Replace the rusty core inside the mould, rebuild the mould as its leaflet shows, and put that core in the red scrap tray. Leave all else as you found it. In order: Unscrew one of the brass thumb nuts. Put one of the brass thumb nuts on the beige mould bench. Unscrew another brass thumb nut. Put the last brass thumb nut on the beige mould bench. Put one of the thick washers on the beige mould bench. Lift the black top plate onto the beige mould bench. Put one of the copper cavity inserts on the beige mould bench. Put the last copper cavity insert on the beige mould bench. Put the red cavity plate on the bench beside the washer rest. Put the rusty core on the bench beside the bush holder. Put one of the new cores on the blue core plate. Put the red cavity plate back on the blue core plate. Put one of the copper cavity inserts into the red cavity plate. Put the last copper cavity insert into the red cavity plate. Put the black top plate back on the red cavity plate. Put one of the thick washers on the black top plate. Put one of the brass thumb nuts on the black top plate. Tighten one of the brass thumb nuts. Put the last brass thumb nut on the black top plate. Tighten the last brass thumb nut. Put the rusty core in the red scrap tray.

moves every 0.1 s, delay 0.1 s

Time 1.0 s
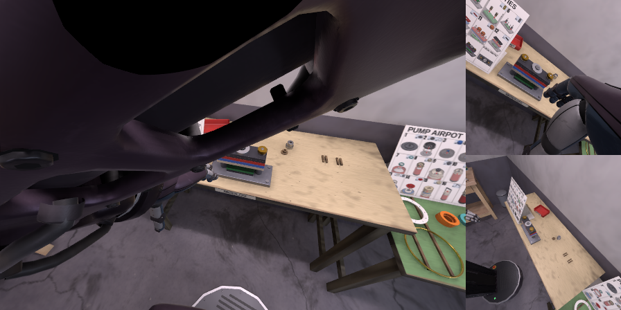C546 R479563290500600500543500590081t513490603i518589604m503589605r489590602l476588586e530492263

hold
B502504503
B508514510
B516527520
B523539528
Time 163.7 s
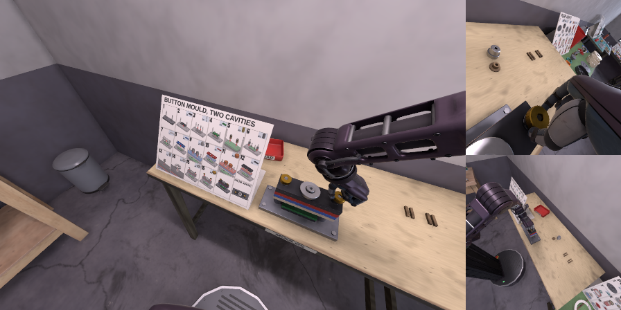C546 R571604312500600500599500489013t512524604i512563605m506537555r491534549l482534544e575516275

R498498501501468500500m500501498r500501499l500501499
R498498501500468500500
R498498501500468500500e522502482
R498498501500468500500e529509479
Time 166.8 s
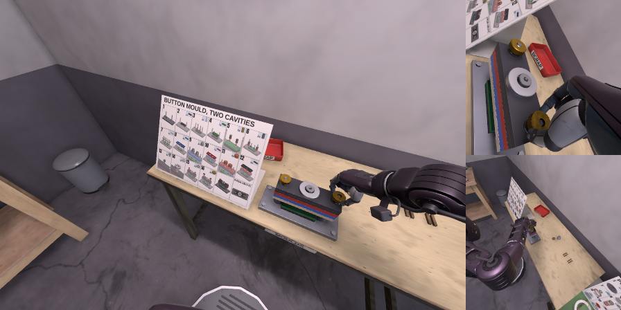C546 R570604313501600502468499595014t513522604i512560605m505538552r492536547l482536543e611539236

Rt502517495i501490498
hold
Rt501510497i501494499
Rt500502500i500499500
Rt500498500i500502500
Rt500496500i500504500
Rt500491500i500507500m500500502r500499501l500499501
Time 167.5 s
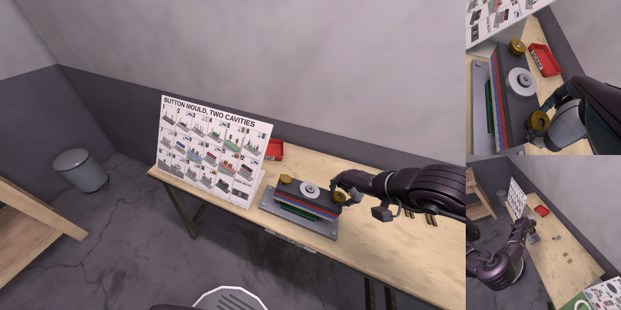C546 R570604313501600502468499595017t513520605i512561605m505538552r492536547l482536543e611539236

Rt500491500i500505500m500499505r500498503l500500502
Rt500495500i500501500m500498506r500499505l500499503
Rm500499506r500499504l501498505
R498499500499506500500m500500505
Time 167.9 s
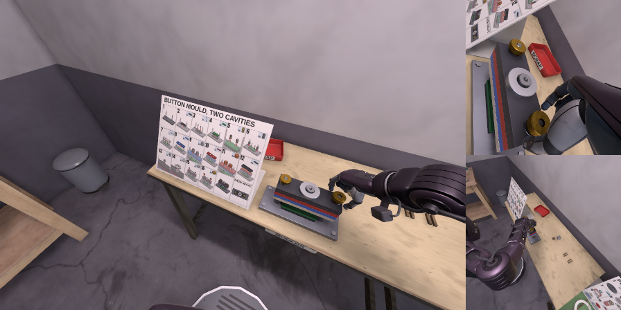C546 R570604313501600502468499595028t513512605i512567605m505537557r492534550l481535545e611539236

R498499501498519501500i500500501r500500502l500500501
R498499501499532501500m500500502r500500502l500500502
R499500501500538500500
R499500501501539500500r500500502l500500501
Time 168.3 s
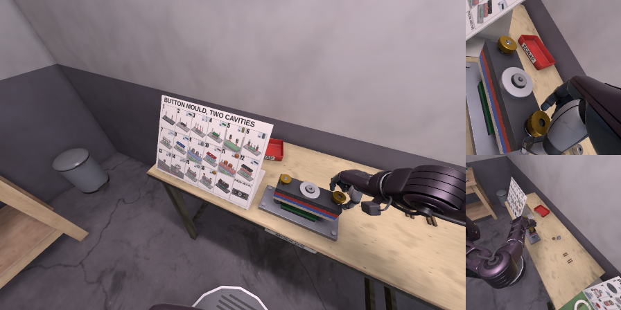C546 R570604313500600499488500599027t513512605i512566606m505537562r492534553l482533548e611540238

R499500501501539500500i500500499l500500501
R499500500500540500500e489495529
R499500500500539500500e484485533
R499501500500539500500e477474536
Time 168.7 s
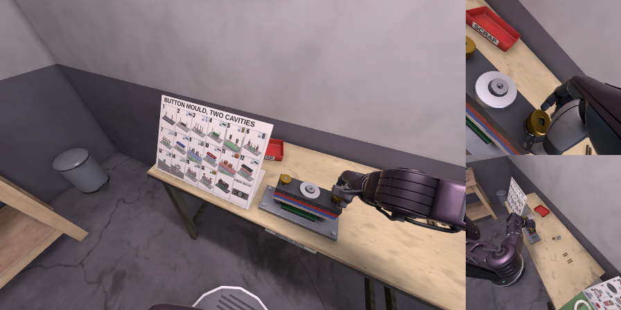C546 R571604313500600500539500592027t513512605i512566605m505536562r492534555l482533550e608540246

R499500500500539499500e471468537
R499500500499540499500e465466537
R499500500499539499500e462467534
R499500500500539500500e460469531
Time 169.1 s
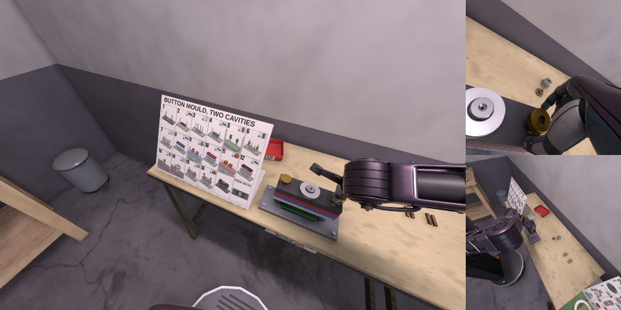C546 R571604313500600500579500561027t513512605i512566605m505536562r492534555l482533550e598530260

R500500500500539500500e459472528
R500499500500539500500e458476525
R500500500500539499500e458480522
R499500500500539500500e468491518
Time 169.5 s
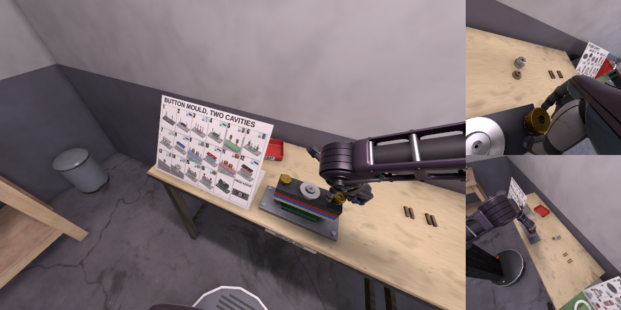C546 R571605312500600500599500514027t513512605i512566605m505536562r492534555l482533550e583519271

R499500499500539500500
R499499499500533500500
R500500499500520500500
hold
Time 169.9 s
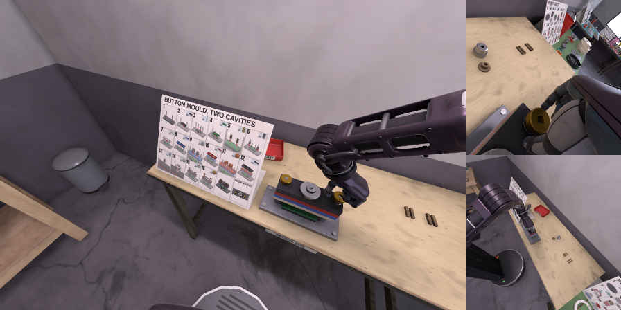C546 R572605311500600501593500464027t513512605i512566605m505536562r492534555l482533550e575518276

hold
Rt499505500i500495500
hold
Rt500505500i501495500
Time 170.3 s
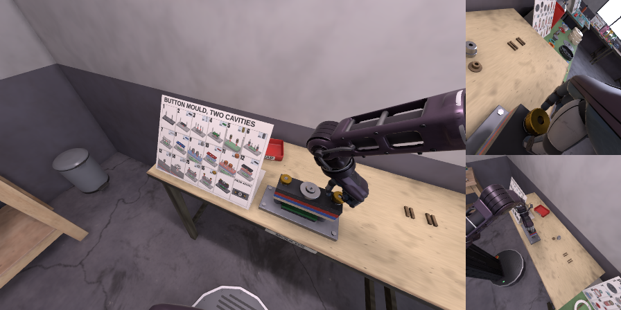C546 R572605311500600501591500458025t513513605i512565605m505536562r492534555l482533550e575519277

Rt500504500i500496500
Rt500504500i500496500
Rt500504500i500496500
Rt500501500i500499500
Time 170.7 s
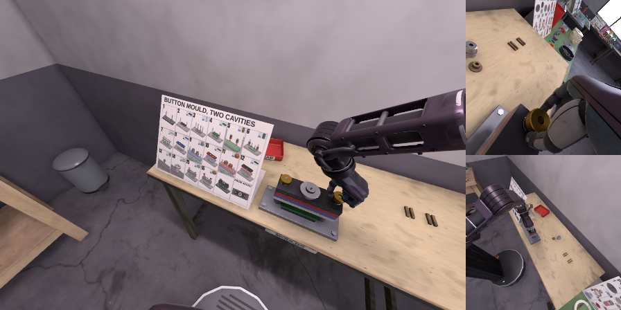C546 R572605311500600501591500459017t513519605i513560605m505536562r492534555l482533550e575519277

Rt501507499i501494499m500500499r500500499l500500499
Rt501512497i502488497m500500497r500500497l500500498
Rt501515496i502486496l501500498
Rm500500497r500500498l501500498
Rt501515496i501485496m500500497r500500498l501500498
Rr500500498l500500498
Rm500500497r500500498l500500498
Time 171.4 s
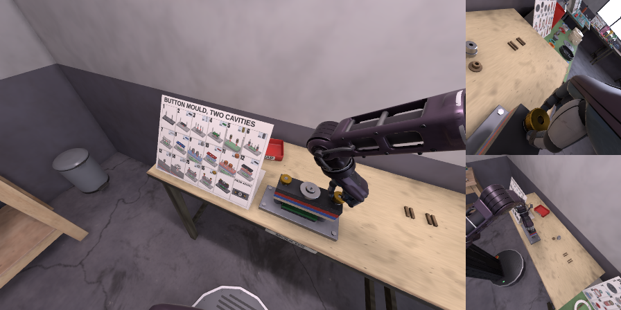C546 R571605311500600501591500458015t513520604i512558605m505537557r492534551l483533547e575519277

hold
Rm500500498r500500498l500500498
R498499499500491500500
R499499499500479500500m500501498r499501498l500501498
R499498499500471499500
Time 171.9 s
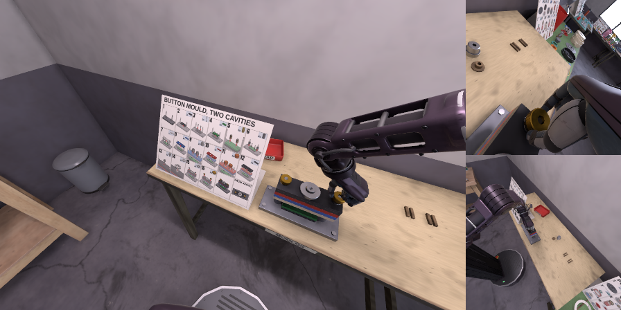C546 R571605311500600501594500465015t513520604i512559605m505537554r492534549l482533544e575519277

R499498499500469499500e504490490
R499498500500468500500
R499498500500468500500t499515496r500501499l500501499
R499498499500468500500
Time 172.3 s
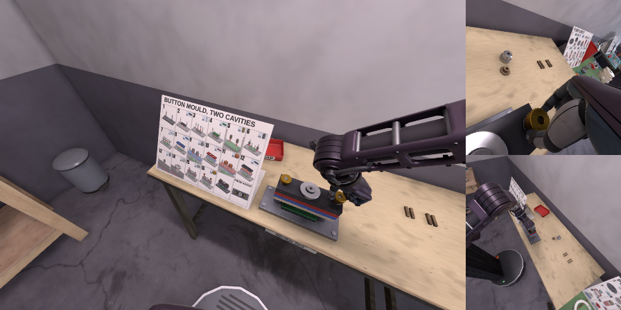C546 R572605312500600500600500506015t514520604i512559605m505537553r491535548l482534543e577515273

R498498499500469500500
R498498499500469500500e521502482
R498498499500468500500e529509478
R498498499500468500500e537519474
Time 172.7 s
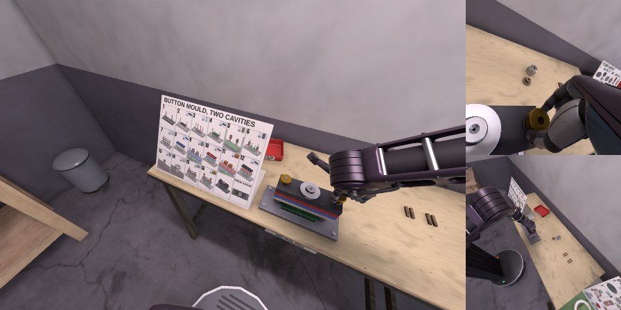C546 R572605312500600500589500546015t513520604i512559605m505537553r491535547l482535543e582514267

R498498499500468500500e541526471
R498498499500469500500e540531468
R498498499500468500500e538533466
R498498499501468500500e533535465
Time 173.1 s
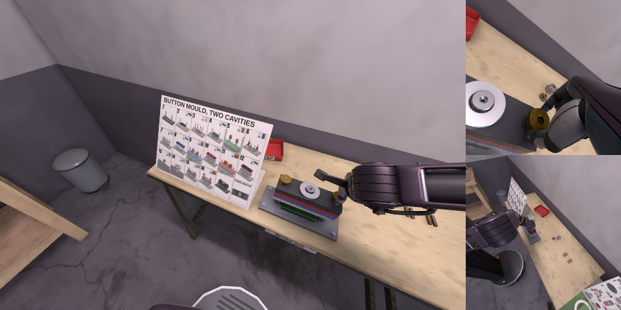C546 R571605313500600500562500578015t513521604i512559605m505537553r491535547l482535543e597523257

R498497499501468500500e529534465
R498497499500469500500e522529468
R498497499500469500500
R498498499500468500500e511515475
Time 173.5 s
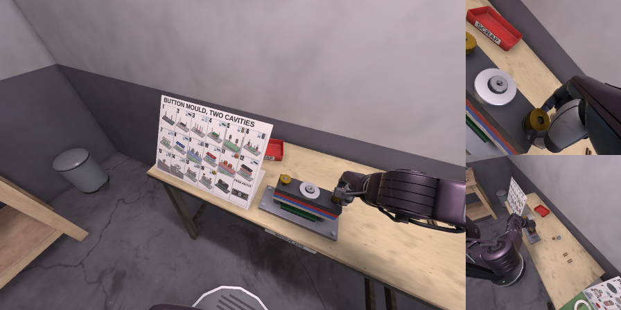C546 R571605313501600500525500597015t512521604i512559605m505537553r491535547l482535543e607535244

R498497499500468501500
R498498499500468501500
R498497500500469500500
R498497500501478500500e502501494
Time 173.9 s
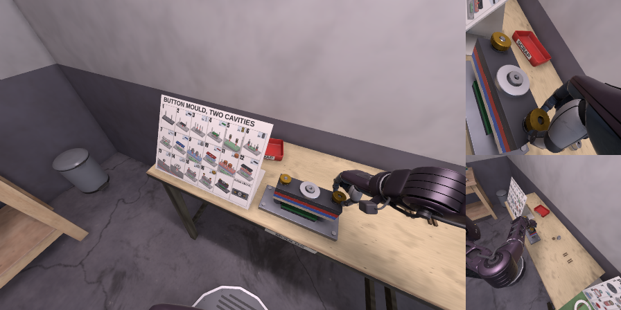C546 R571604313500600500483500599015t512521604i512559605m505537553r491535547l482535543e610539237

R498497500501489500500
hold
hold
hold
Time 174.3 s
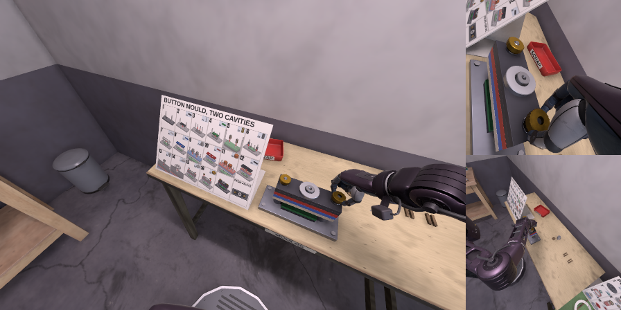C546 R571605313500600501469499595015t512521604i512559605m505537553r491535547l482535543e611539236

hold
hold
R498499499
hold
hold
hold
R498499499
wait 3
Rt500511497i502487497r500501500
Rt500504499i501495499
Rt500499500i500501500r500499500
Rt500497500i500503500r500499500
Rt500496500i500505500
R499500500t501492500i501507500m500499504r500499503l500499501
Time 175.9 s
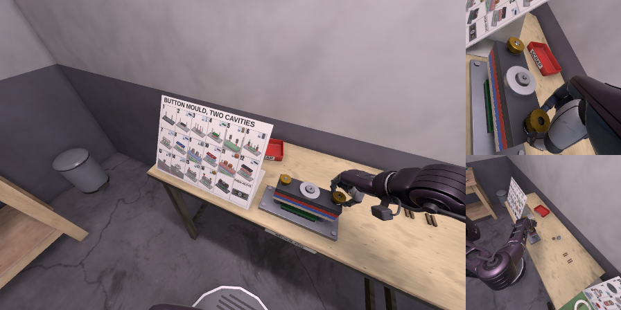C546 R571605313500600501469499595018t512518604i512561605m505537553r492535547l482535543e611540236

Rt501494500i501504500m500499506l500498504
Rt501497500m500499506r500499506l500499503
R499499500500502500500m500500505l501499505
R499499499499513500500r500500502
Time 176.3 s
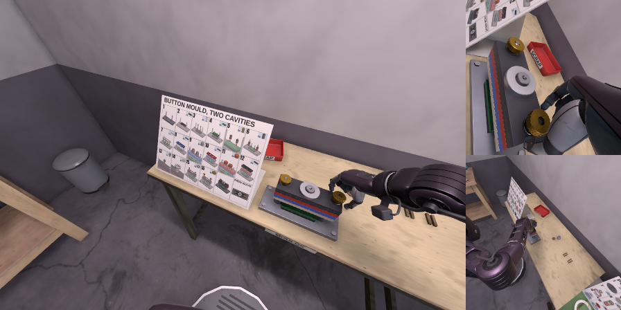C546 R571605313500600501469499595027t512512604i513566605m505536559r492534551l482534546e611540236

R498498499499526500500r500500502l501499503
R498498500500535500500m500500501
R499499501501539499500r500500502l500500501
R499500500501540500500
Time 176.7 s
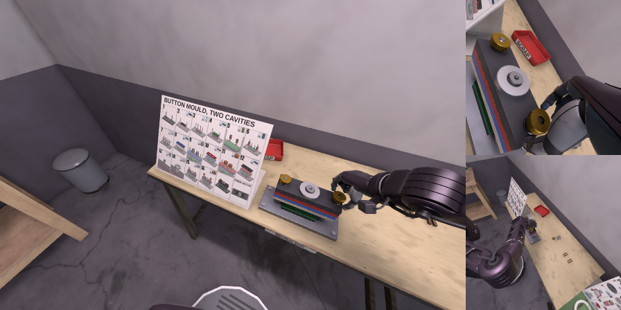C546 R571604313500600500496500600027t513512604i513566605m505536562r492533554l483532549e611540238

R498500500500539500500e491497527
R498500500500539500500e486489532
R498500500500539500500e480479536
R498500500500539500500e473470538
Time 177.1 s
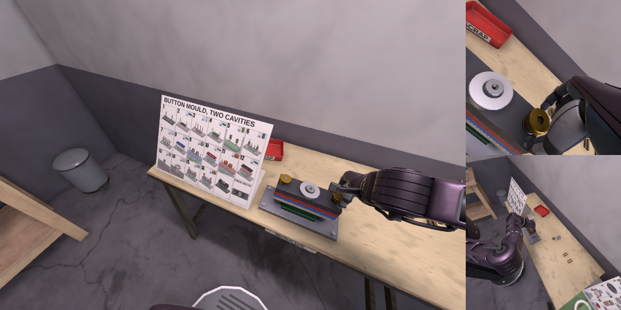C546 R571604313500600501546500589027t513512604i513566605m505536562r492534555l482533550e608539247

R499500500499539500500e468466538
R499500500499539499500e463467536
R499500500500539499500e460469533
R499500500500539499500e458472529
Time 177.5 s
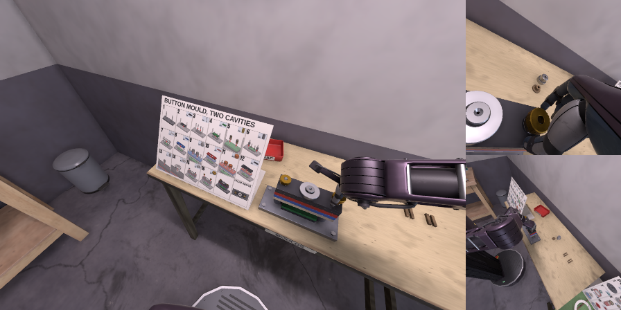C546 R572605312500600500584500555027t513512604i513566605m505536562r492534555l482533550e597528261

R499499500500539500500e458474526
R499499499499539500500e458478523
R499499500500539500500e464485520
R499499500500539500500
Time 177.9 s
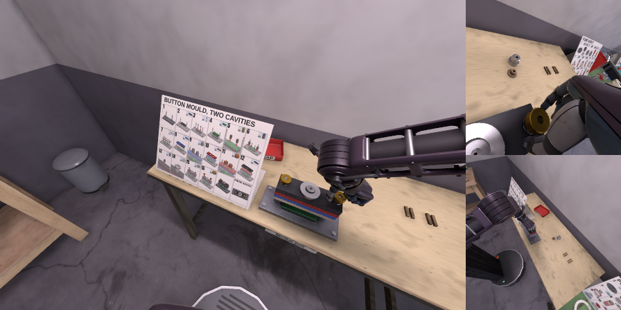C546 R572605312500600500600500506027t513512604i513566605m505536562r492534555l482533550e581518272

R499499500500537500500
R499500499499526500500
hold
hold
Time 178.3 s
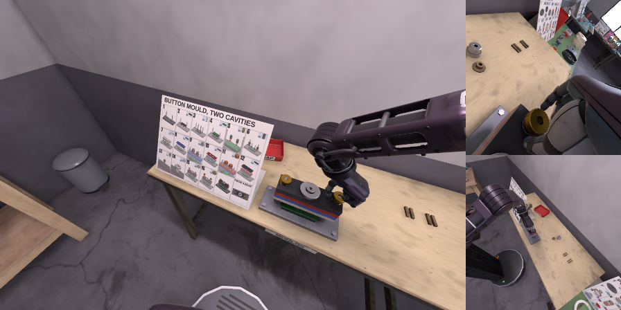C546 R572605311500600500592500460027t513512604i513566605m505536562r492534555l482533550e575519277

Rt500505500i500495500
hold
Rt500505500i500495500
Rt500504500i500495500
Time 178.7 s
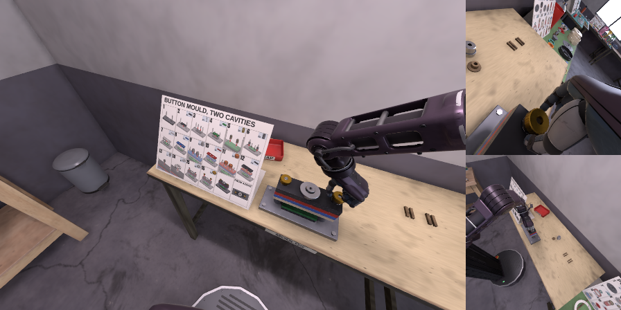C546 R572605311500600500591500458022t513515604i513563605m505536562r492534555l482533550e575519277

Rt500504500i500495500
Rt500504500i500495500
Rt500504499i500496499
Rt501509498i501490498m500500498r500500498l500500498
Rt501515496i502485495m500500497
Ri502486496r500500497l501500498
Rt501515497i502485496m500500497l501500498
